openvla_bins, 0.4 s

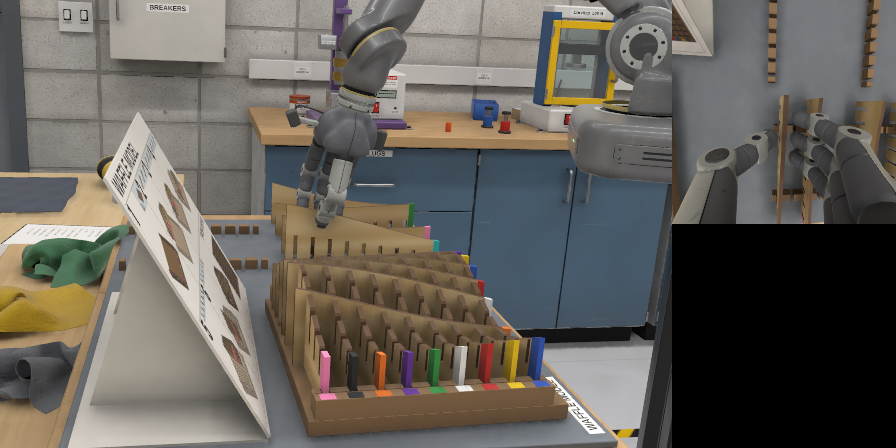R -22 -23 1298, -29 91 29, -15 -34 93, 16, tips 0 -20 176, 30 19 179, 0 19 178, -30 18 178. Base. Camera 428, 5 -96 -27

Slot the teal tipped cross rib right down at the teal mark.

128 128 128 128 128 128 10 128 133 128 128 123 128 128 124 128 128 124 128 128 128 128
